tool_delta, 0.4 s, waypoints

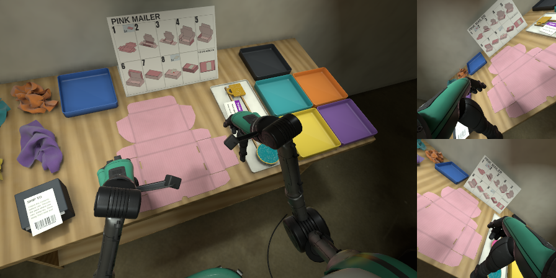R 155 608 380, 0 100 0, -35 0 94, 87, tips 15 -12 123, 18 105 124, 4 75 120, -13 83 122, -27 93 107. L -118 633 238, 0 100 0, 35 0 -94, 96, tips 15 12 123, 21 -106 124, 4 -106 125, -13 -107 122, -28 -104 102. Base. Camera 1654, 11 84 53, 99 -13 0

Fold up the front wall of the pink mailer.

R500500500500500500485t500500500i497500500m502468456r503456448l506446455 L500500500
